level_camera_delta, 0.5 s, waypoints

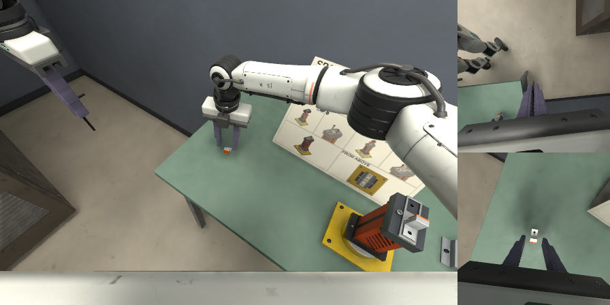R -5 502 395, 0 100 0, 96 0 -29, 44. L -349 302 337, 0 100 0, -83 0 55, 4. Base. Head 0 54. Camera 1358, 0 81 58, 100 0 0

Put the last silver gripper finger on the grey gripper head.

R499531501501502500500 L500500500500500500496 B500500500 E500499
